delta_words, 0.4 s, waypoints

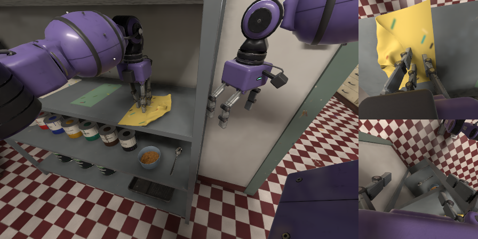R 172 261 349, 0 100 0, -88 0 -48, 128. L -150 290 468, 0 100 0, -98 0 19, 23. Camera 1232, 0 62 78, 100 0 0

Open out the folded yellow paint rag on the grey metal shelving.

R down 1 away 1 tipaway 0 L left 39 down 2 away 24 cw 4 open 1
